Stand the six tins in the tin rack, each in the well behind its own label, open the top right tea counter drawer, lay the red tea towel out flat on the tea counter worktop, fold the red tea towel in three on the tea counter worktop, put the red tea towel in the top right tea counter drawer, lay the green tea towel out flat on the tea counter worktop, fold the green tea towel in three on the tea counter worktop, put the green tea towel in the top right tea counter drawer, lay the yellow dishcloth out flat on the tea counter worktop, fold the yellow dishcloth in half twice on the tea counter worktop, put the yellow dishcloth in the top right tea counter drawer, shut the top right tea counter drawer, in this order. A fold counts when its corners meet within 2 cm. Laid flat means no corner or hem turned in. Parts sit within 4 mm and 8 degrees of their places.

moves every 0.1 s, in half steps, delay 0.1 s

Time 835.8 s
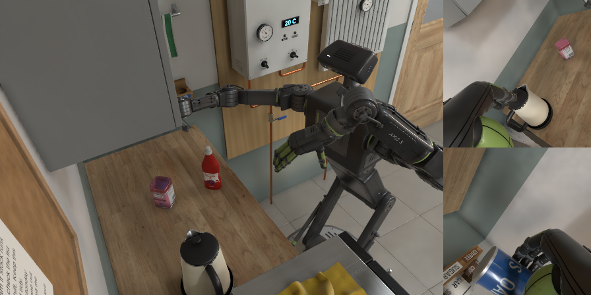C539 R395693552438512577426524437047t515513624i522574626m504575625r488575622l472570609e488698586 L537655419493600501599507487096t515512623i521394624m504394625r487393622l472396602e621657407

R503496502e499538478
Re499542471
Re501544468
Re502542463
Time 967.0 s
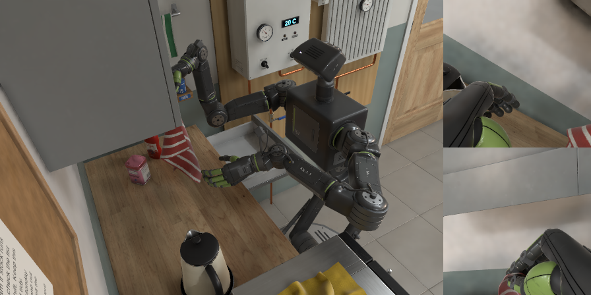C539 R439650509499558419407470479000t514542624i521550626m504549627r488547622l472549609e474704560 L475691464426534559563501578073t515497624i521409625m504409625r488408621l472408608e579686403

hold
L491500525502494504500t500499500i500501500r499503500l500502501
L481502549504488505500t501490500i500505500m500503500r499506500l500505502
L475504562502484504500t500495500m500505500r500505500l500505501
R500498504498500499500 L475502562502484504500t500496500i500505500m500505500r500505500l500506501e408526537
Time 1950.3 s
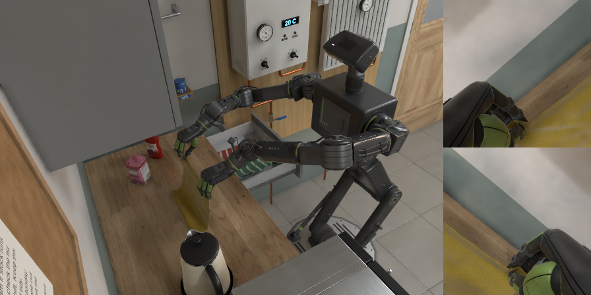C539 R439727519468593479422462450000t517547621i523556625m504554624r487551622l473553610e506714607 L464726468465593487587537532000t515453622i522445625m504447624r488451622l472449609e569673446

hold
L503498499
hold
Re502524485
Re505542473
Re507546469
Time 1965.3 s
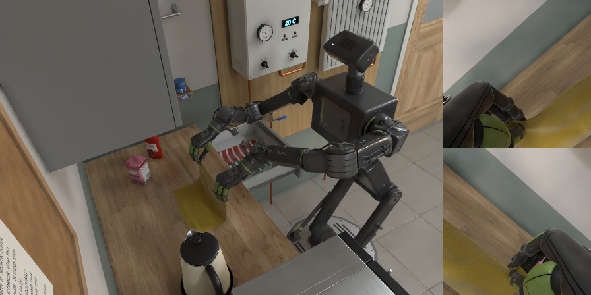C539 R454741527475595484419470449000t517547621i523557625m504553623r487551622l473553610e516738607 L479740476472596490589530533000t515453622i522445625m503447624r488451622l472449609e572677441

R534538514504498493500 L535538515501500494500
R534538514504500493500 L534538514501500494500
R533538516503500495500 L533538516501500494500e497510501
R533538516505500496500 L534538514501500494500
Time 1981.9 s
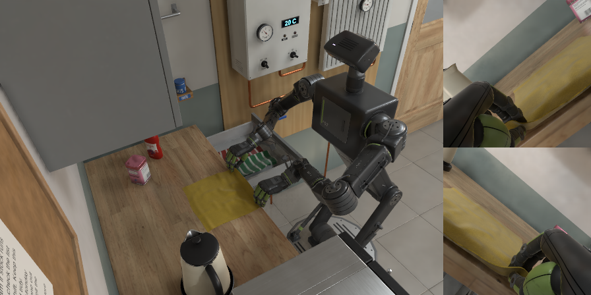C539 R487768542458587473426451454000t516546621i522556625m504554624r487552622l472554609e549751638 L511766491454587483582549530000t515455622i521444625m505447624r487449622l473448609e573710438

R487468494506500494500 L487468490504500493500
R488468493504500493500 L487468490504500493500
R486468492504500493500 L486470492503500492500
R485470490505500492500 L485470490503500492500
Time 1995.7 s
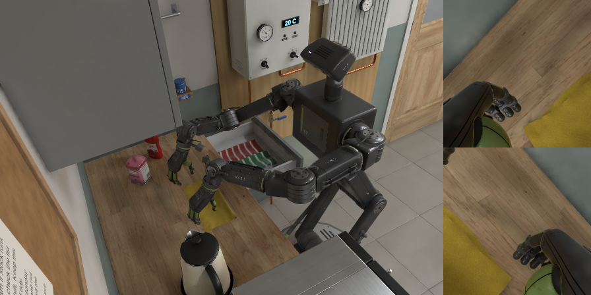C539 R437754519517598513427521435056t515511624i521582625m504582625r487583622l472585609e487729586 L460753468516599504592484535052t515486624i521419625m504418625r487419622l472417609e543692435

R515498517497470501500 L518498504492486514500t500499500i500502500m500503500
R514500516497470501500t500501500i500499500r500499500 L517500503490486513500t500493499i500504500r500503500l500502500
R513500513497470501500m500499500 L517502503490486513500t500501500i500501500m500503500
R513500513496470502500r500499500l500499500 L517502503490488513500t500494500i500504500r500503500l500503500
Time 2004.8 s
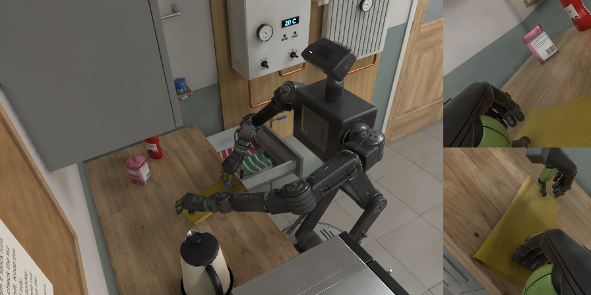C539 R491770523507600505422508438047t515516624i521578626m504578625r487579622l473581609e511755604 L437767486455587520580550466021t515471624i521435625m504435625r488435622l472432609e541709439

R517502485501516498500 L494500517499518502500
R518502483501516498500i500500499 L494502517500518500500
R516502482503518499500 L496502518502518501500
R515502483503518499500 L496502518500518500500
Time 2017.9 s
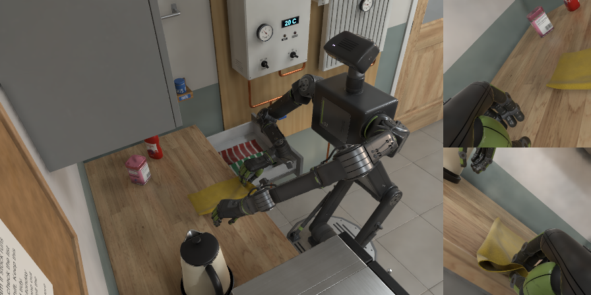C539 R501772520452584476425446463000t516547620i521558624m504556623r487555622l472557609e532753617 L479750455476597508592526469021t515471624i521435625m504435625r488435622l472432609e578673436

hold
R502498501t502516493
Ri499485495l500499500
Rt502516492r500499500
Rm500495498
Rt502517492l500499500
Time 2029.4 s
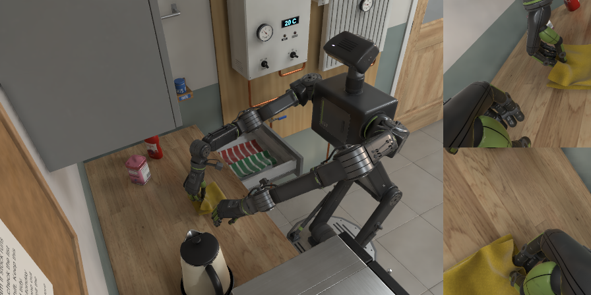C539 R454764497518596523440529425000t516548621i521558626m504554624r488550622l472553609e510716560 L479750454476597508592526469021t515471624i521435625m504435625r488435622l472432609e578673436

hold
hold
hold
R504498505
R506498506
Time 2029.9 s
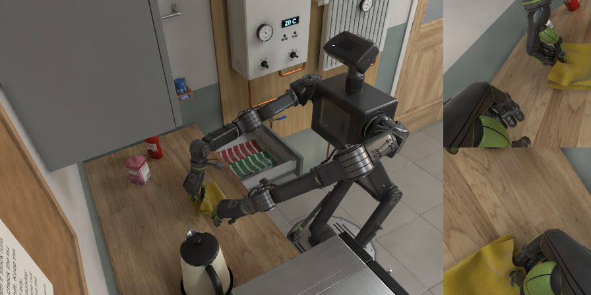C539 R454764497518596522440529425000t516548621i521558626m504554624r488550622l472553609e510716560 L479750454476597508592526469021t515471624i521435625m504435625r488435622l472432609e578673436

hold
hold
hold
hold
R500498500500502500500t502515493i499484494m501496498r500501500l500501500
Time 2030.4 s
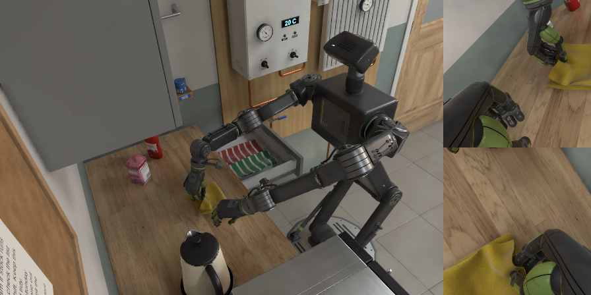C539 R454764498518596522440529425000t516548621i521558626m504554624r488550622l472553609e510717561 L479750454476597508592526469021t515471624i521435625m504435625r488435622l472432609e578673436

R498498496499506502500t501503498i499492496m501500499r500505500l500505500
R496498495496508502500t500488503i499502499m500507501r500512500l500509500
R496498495495506504500t499485503i499503499r500508499l500506500
R497500498495506504500t499477503i500510500m500513501r500512500l500508500
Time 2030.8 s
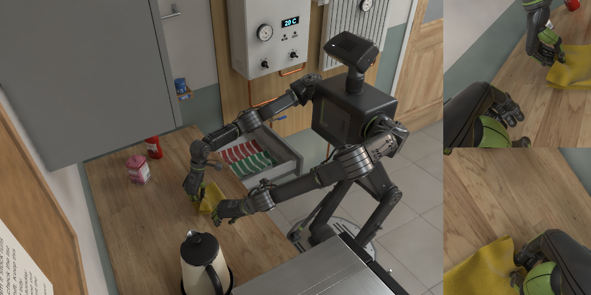C539 R453764496518596520437527427002t516542622i521558625m504558625r488558622l472559609e510716560 L479750454476597508592526469021t515471624i521435625m504435625r488435622l472432609e578673436

R497498498495508504500t499489501i500506500m500505500r500506500l500507500
R495498497497508505500t500489500i500510500m500509500r500511500l500510500
R495498497497506505500t500496500i500505500m500504500r500505500l500508500
R496498495495506504500t500491500i500509500m500509500r500510500l500512500
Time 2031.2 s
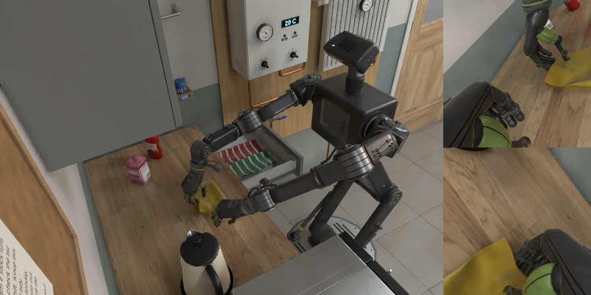C539 R451764495516597517433523430027t515526624i521567625m504567625r487568622l473568609e510717560 L479750454476597508592526469021t515471624i521435625m504435625r488435622l472432609e578673436

R495498497495506504500t500495500i500504500m500505500r500505500l500507500
R497498498495506504500t500491500i500509500m500509500r500509500l500509500
R497496498498506503500t500495500i500505500m500505500r500504500l500504500
R494496499498508503500t500490500i500509500m500509500r500509500l500509500
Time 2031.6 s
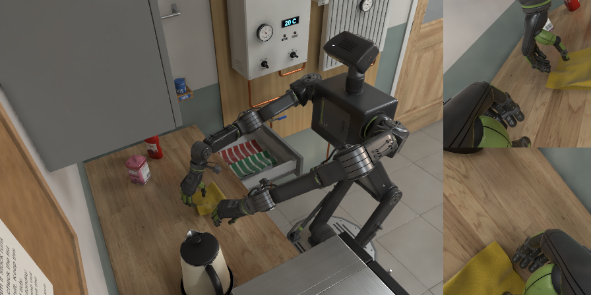C539 R450765493514598513429519433047t515516624i521578625m504578625r487579622l473581610e511717560 L479750454476597508592526469021t515471624i521435625m504435625r488435622l472432609e578673436

R494496499495506504500
R498498499496504502500
R502496501i500502500
R503490502l500502499
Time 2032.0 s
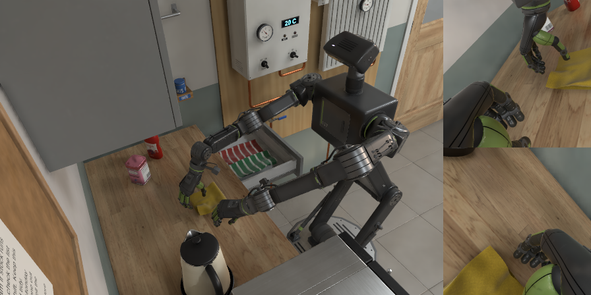C539 R448764493513599510426516435062t515508624i521585625m504585625r487586622l473588610e511717560 L479750454476597508592526469021t515471624i521435625m504435625r488435622l472432609e578673436

R504484505
R502472504
R502464504l499503499
R503454502l499503499
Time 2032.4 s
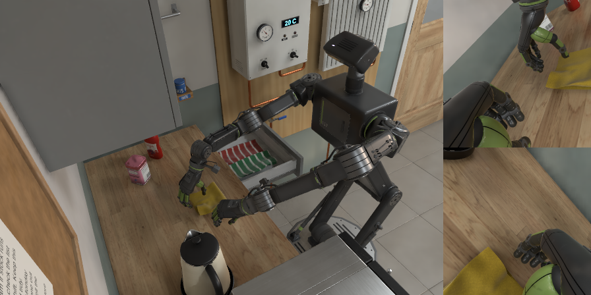C539 R448760493512599510426516435063t515508624i521585625m504585625r487586622l473587610e510716560 L479750454476597508592526469021t515471624i521435625m504435625r488435622l472432609e578673436

R505452503
R505466503
hold
hold
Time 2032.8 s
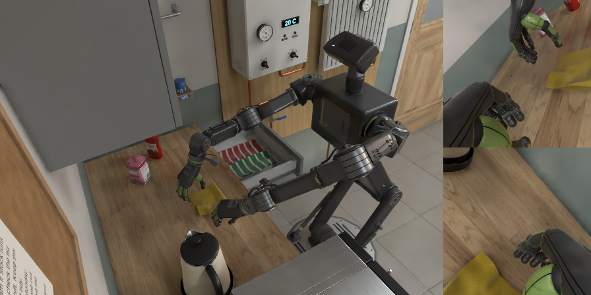C539 R448753493512599510426516435063t515508624i521586625m504585625r487586622l473587610e509713560 L479750454476597508592526469021t515471624i521435625m504435625r488435622l472432609e578673436

hold
R511490516499506502500t500502500i500499500r500499500l499500499
R520484532498512503500r500497500l499498499e486520548
R523484538498514503500t501509500i500495500m500498500
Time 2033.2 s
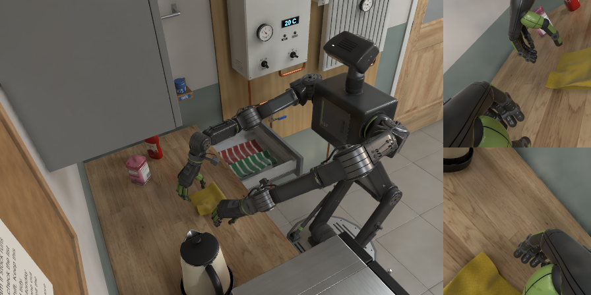C539 R449752494512599510424515437062t515508624i521585625m504585625r487585622l473585610e508716566 L479750454476597508592526469021t515471624i521435625m504435625r488435622l472432609e578673436

R526486538498512503500t500504500i500496500m500496500r500497500l500501499
R528488531498512503500t500508500i500495500l500499500
R529492525498514503500t499500500i500498500m500497500r500498500
R529494521499514502500t500505500i500497500l500497500
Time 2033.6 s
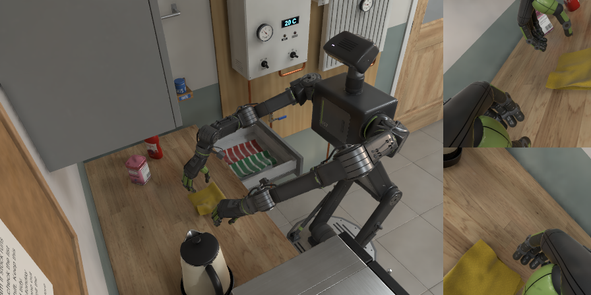C539 R455750501509599507417512445050t515516624i521580625m504582625r487582622l473585609e507721576 L479750455476597508592526469021t515471624i521435625m504435625r488435622l472432609e578673436

R531496519499510502500t500499500i500499500r500498500
R533500516499508502500t500498500i500501500m500499500
R534504517499506502500t500498500i500501500m500498500l500499500
R535508515
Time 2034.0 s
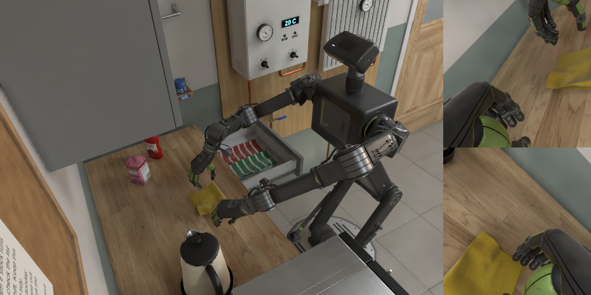C539 R461750505508600505413509451050t515515624i521579625m504580626r487580622l473582609e508725581 L479750454476597508592526469021t515471624i521435625m504435625r488435622l472432609e578673436

R534508514499504502500t500501500m500499500r500499500l500499500
R536512511i500499500
R536516511500504500500i500499500r500498500l500499500
R536520511499504502500t500505500i500497500m500498500r500499500
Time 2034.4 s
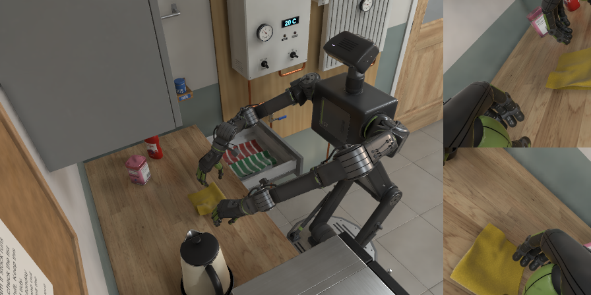C539 R468752507507600504412508453049t515516624i521579625m504579626r488579622l473581609e509729586 L479750454476597508592526469021t515471624i521435625m504435625r488435622l472432609e578673436

R535520508499504502500t500501500i500499500m500499500
R525512506t500499500
hold
hold
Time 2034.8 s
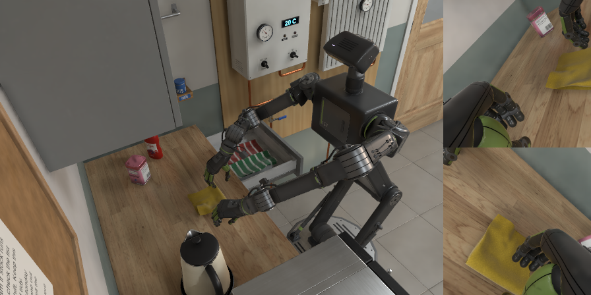C539 R474756509506600503411507455046t515517624i521578625m504578625r488578622l473581609e510733588 L479750454476597508592526469021t515471624i521435625m504435625r488435622l472432609e578673436

hold
hold
hold
R501496498
hold
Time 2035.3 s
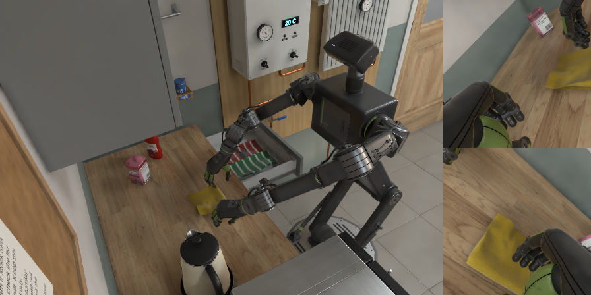C539 R474756509506600503411507455047t515516624i521578625m504578625r488578622l473581609e510732587 L479750454476597508592526469021t515471624i521435625m504435625r488435622l472432609e578673436

hold
hold
hold
R502498501
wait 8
R490500513
R477502526
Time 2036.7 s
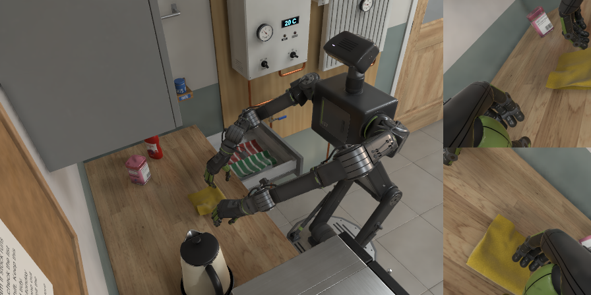C539 R474756508506600503411507455047t515516624i521578625m504578625r488578622l473581609e510732588 L479750454476597508592526469021t515471624i521435625m504435625r488435622l472432609e578673436

R472504534
R473504532
R473504532
R474504531
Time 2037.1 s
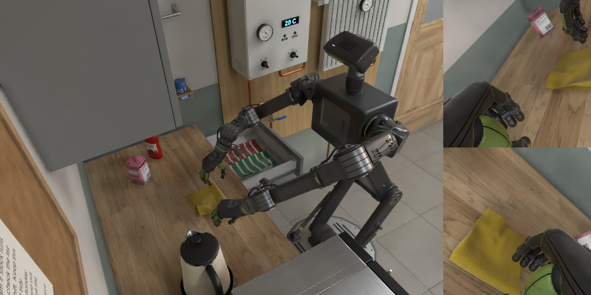C539 R467757515506600503411507455047t515516624i521578625m504578625r488578622l473581609e510732593 L479750455476597508592526469021t515471624i521435625m504435625r488435622l472432609e578673436

R474504531500502500500
R475502529
R484500518
R496498507
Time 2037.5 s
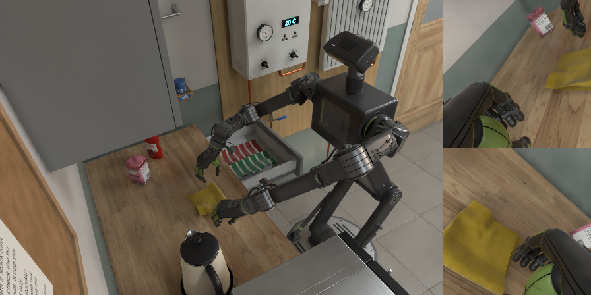C539 R461758521506600504410507456047t515516624i521578625m504578625r488578622l473581609e510732597 L479750455476597508592526469021t515471624i521435625m504435625r488435622l472432609e578673436

hold
hold
hold
hold
R495498497496496507500t500503500i500499500m500499500r500499500l500499500 L489498514501500506500t500502500i500499500m500498500r500498500l500498500
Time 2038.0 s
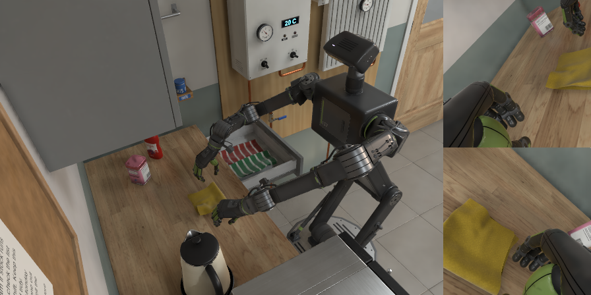C539 R461758521506600503410507456047t515516624i521578625m504578625r488578622l473581609e510732597 L479750454476597508592526469021t515471624i521435625m504435625r488435622l472432609e578673436

R486498492490492513500t501508499i500496500m500497499r500498500l500498500 L476498527504500509500t500504500i500497500m500496500r500496500l500497500
R482498491488490516500t500504500i500498500m500498500e504504517 L473502532503500511500
R482498491488490516500t501510498i500494499m500496499r500498500l500498500 L473502532503500511500t500504500i500496500m500496500r500496500l500496500
R485498490489490517500t500497500i500500501m500499500 L474502531504500512500
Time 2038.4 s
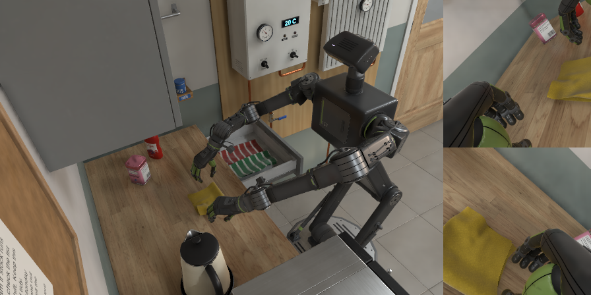C539 R457758519496600496414495450037t515523624i521574625m504575625r488576622l473579609e511733600 L473750461469595510590533470029t515475624i521431625m504431625r488430622l472429609e575678437

R486498489489490517500t500497500i500501500r500498500l500498500 L476504527504500512500t500503500i500496500m500497500r500497500l500496500
R484498488488490516500t499495501i500501500 L480506525504500509500
R484500488489492514500i500499500r500498500l500498500 L479506527504500509500t500504500i500497500m500496500r500497500l500497500
R485500486489492514500t500505500i500496500m500499500 L480508528504500512500m500497500
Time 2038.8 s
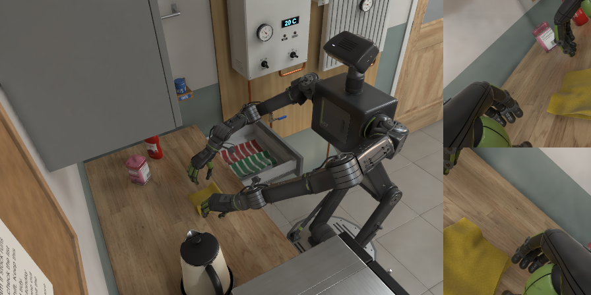C539 R453758516485598487419481445040t515520624i521574625m504574625r488574622l473577609e513735602 L467752467462592513587540471036t515479624i521427625m504427625r487427622l472425609e573685438

R486500484488490516500t500502500i500498500m500498500r500498500l499498500 L482508524504500512500t500504500i500497500m500496500r500496500l500496500
R486502484489490517500t501508499i500496499m500498500r500499500 L483508523503500511500
R486502484489490517500t500500501i500499500m500498500r500498500l500498500 L483510523503500511500t501504500i500496500m500497500r500496500l500496500
R486502482488490516500t500504500i500497500m500499500r500499500 L485512524504500512500
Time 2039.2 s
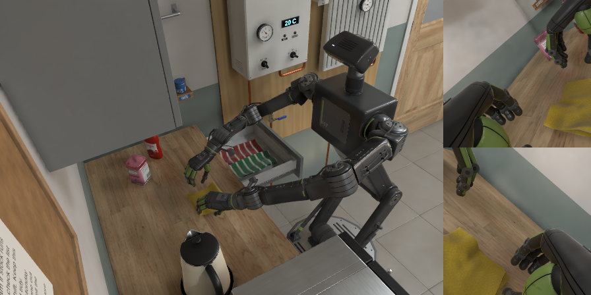C539 R449759512475594478426467441031t516525624i521570625m504572625r488573622l472575609e514737603 L462754472455588515583548472044t515483624i521424625m504423625r487423622l472421609e571694438

R487502480488492516500t499498500i500500501m500498500r500498500l500498500 L486512522504500512500t500504500i500496500m500497500r500497500l500497500
R487502480490492515500r500499500l500499500 L489512521504500512500
R487504480490490515500t500499500m500501500r500499500l500499500 L490512520504500509500m500498500
R487508475490492513500t500499501m500499501 L491516518503500507500r500499500
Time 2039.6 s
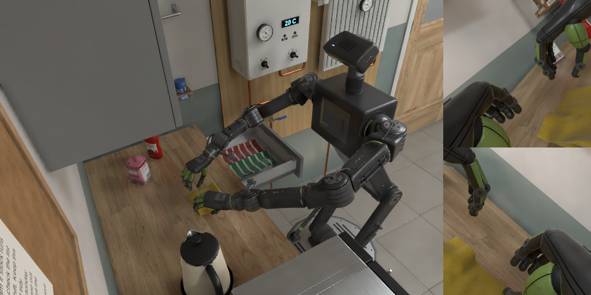C539 R444760508467589469435454439032t515524624i521570626m504571625r488571622l473573609e516740602 L459757477448584518579555473051t515486624i521420625m504420625r487420622l472418609e571705439

R489516472492494509500m500499500 L491520518
R493532477 L491526518
R497542486 L492528516
R501530494 L498518511
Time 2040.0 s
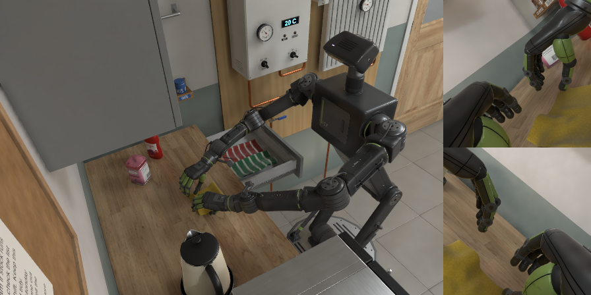C539 R442767503464587465438450439032t515523625i521570626m504570625r488571622l473573609e517742597 L456762480447583518579556474052t515487624i521420625m504420625r487419622l472418609e569713443

L502504504
hold
Rt500500499
hold
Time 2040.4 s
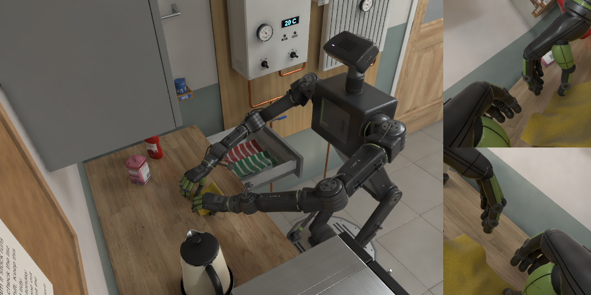C539 R442768503464586465438450439031t515524624i521570626m504570625r488571622l473573609e517743597 L456763481447583518578556474052t515487624i521420625m504420625r487419622l472418609e569714444

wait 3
Rt500500501
hold
hold
L504496498
hold
hold
Rt500499499
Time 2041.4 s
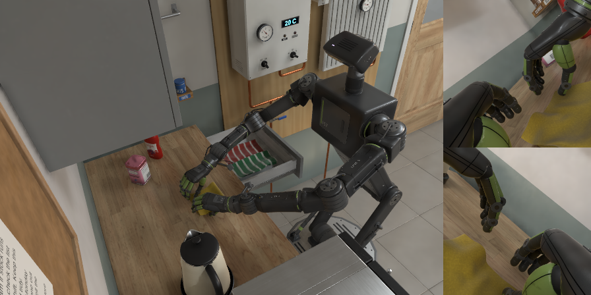C539 R442768503464586465438450439031t515524624i521570626m504570625r488571622l473573609e517743597 L456763480447583518578556474052t515487624i521420625m504420625r487419622l472418609e569714443

hold
hold
R503500499
hold
R503500499t500500501
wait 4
Rt500498500
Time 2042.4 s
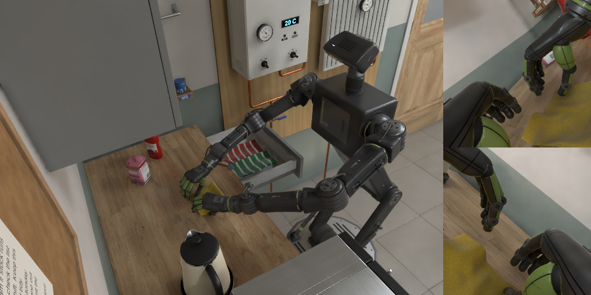C539 R442768502464587465438450439031t515525624i521570626m504570625r488571622l473573609e517743597 L456763480447583518578556474052t515487624i521420625m504420625r487419622l472418609e569714443

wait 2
L503498507
Rt500497500 L503498511
L503498511
L501498510
Rt501497501 L501498510
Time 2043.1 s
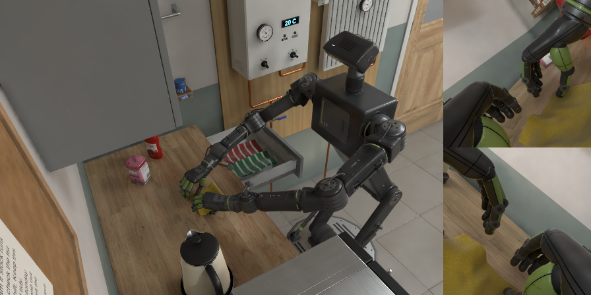C539 R442768502464587465438450439031t515524624i521570626m504570625r488571622l473573609e517743597 L456763482447583518578556474052t515487624i521420625m504420625r487419622l472418609e569714444

L501498510
L500498512
L498498511
L499498509
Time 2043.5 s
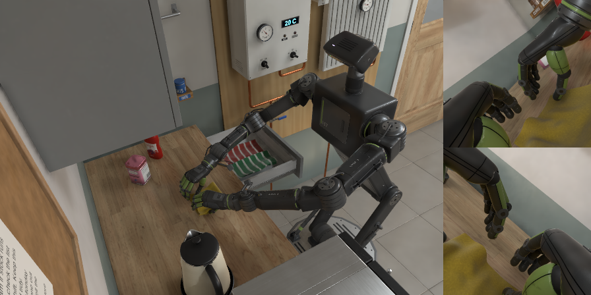C539 R442768502464586465438450439031t515524624i521570626m504570625r488571622l473573609e517743597 L455764485447583518578556474052t515487624i521420625m504420625r487419622l472418609e568714446

L499498509
L499498509
L497498508
hold
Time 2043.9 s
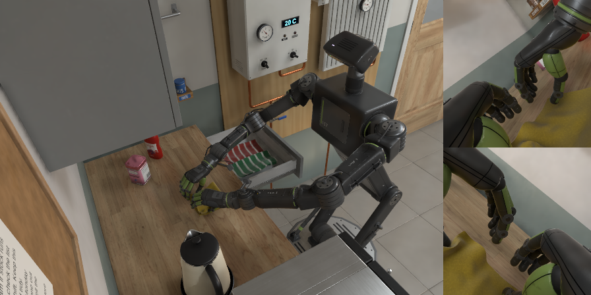C539 R442768502464586465438450439031t515524624i521570626m504570625r488571622l473573609e517743597 L455764487447583518578556474052t515487624i521420625m504420625r487419622l472418609e567714447

hold
Rt500496500 L504496500
hold
hold
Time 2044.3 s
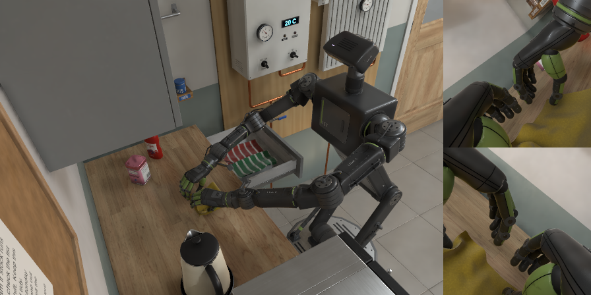C539 R442768502464586465438450439031t515524624i521570626m504570625r488571622l473573609e517743597 L454764487447583518578556474052t515487624i521420625m504420625r487419622l472418609e567714447

hold
Rt500497501 L503500499497500501500
hold
L503502499500500500500
L501502498
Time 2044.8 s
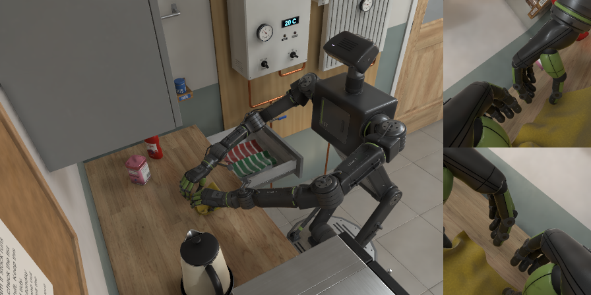C539 R442768502464586465438450439031t515524624i521570626m504570625r488571622l473573609e517743597 L454764487447583517578556473052t515487624i521420625m504420625r487419622l472418609e566714447

Rt500496501 L503502499
L503502499
L503502499
L503502499
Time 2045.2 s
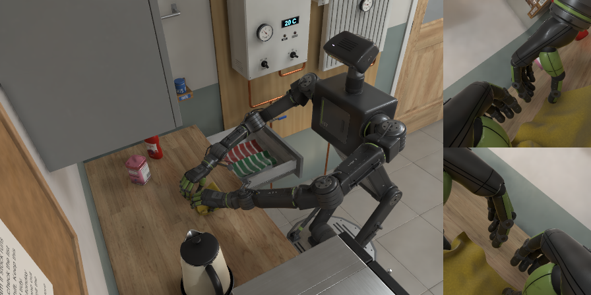C539 R442768502464586465438450439031t515524625i521570626m504570625r488571622l473573609e517743597 L454765487447583518578556473051t515486624i521420625m504420625r487419622l472418609e566715448

L503502499
Rt500496500
Lt500502501
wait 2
Lt500503500
hold
Lt501504500
hold
R502500501 Lt500504500
R501500503 Lt500505500
R501500506
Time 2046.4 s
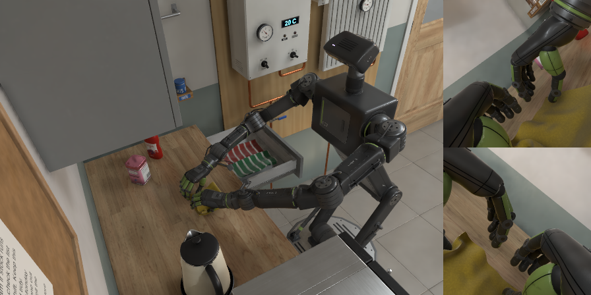C539 R442768503464586465438450439031t515524624i521570626m504570625r488571622l473573609e517743597 L454765487447583517579556473050t515485624i521420625m504420625r487419622l472418609e566715448

R500500507502502501500
R499500506
R500500504 Lt500505500
R500500504500500500500
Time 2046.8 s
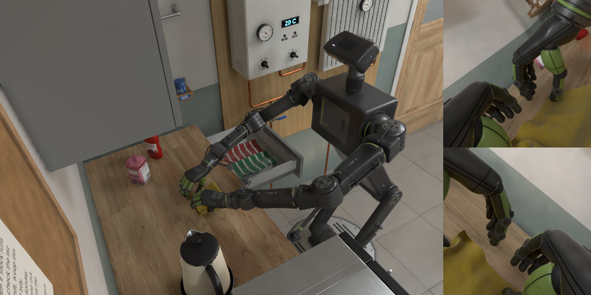C539 R442768504464587465438450440031t516524624i521570626m504570625r488571622l473573609e517743598 L454765487447583518578556473051t515486624i521420625m504420625r487419622l472418609e566715448

R499500506
R499500506t498496500 Lt500506500
R499500506 Lt500506501
R499502506
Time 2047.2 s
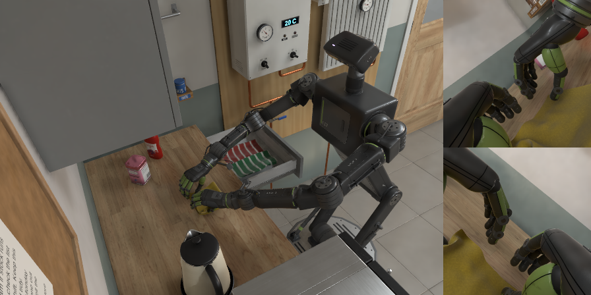C539 R441768504464587465438450440032t516524624i521570626m504570625r488571622l473573609e517743598 L454765487447583518578556473051t515486624i521420625m504420625r487419622l472418609e566715448

R499500506
Rt497496501
Lt500507500
hold
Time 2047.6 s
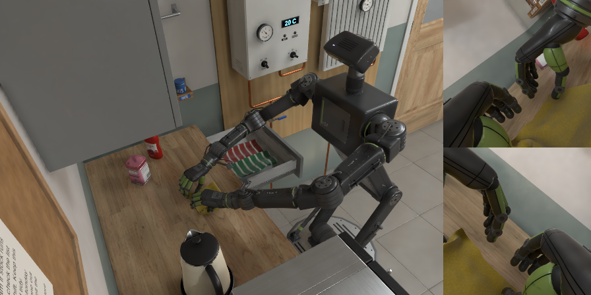C539 R441768505464587465438450440031t516524625i521570626m504570625r488571622l473573609e517743599 L454765487447583518578556473051t515486625i521420625m504420625r487419622l472418609e566715448

Rt496496501
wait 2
Lt500507499
Rt497495500
R501498503
R501482506 Lt500507500
R504466509t497495500m500501501
R507460511503502495500t499498500
